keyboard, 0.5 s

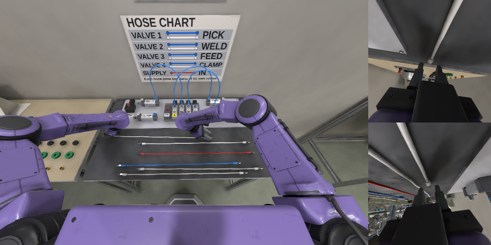R 147 651 368, 71 70 -1, 2 0 100, 28. L -473 650 381, -71 71 1, -1 0 -100, 32. Base. Head 0 54. Camera 684, 0 81 58, 100 0 0

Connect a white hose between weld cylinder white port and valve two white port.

R> f10 w1 L> f10
